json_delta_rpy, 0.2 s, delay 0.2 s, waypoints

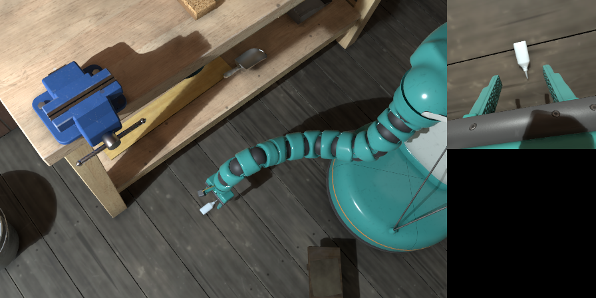R 645 -418 111, 21 0 -98, 0 -100 0, 65. Camera 977 -160 1732, -28 -23 -93, -77 63 8

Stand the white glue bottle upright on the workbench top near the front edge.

{"arm": {"position": {"x": 6.2, "y": -2.7, "z": -36.2}, "rotation": {"roll": -0.3, "pitch": -5.8, "yaw": 0.0}, "grip": 0.55}}
